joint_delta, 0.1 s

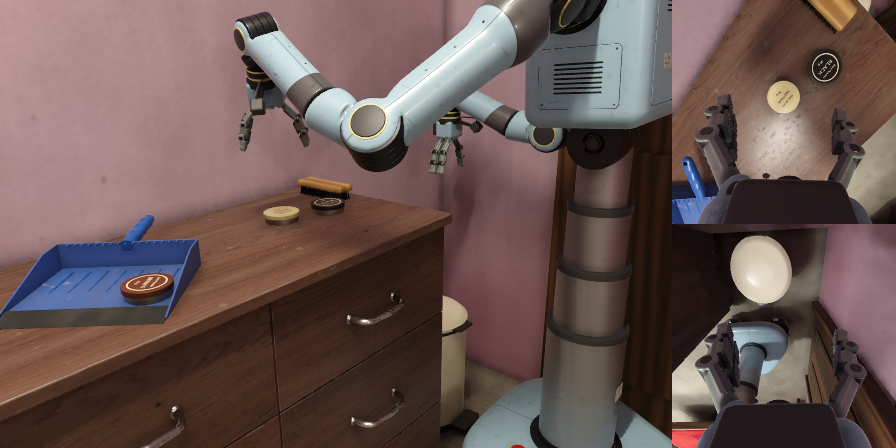R joints 29 0 87 0 -114 0, 512 -241 791, -2 0 -100, 0 -100 0, 104. L joints 33 43 96 61 -110 -41, 508 411 962, 21 -27 -94, -80 -60 0, 104. Torso joints 417. Camera -375 1133 1150, 67 -68 -30, -72 -70 -4

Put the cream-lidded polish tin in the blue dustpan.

R503499499499497500500 L502507505512501507500 T476
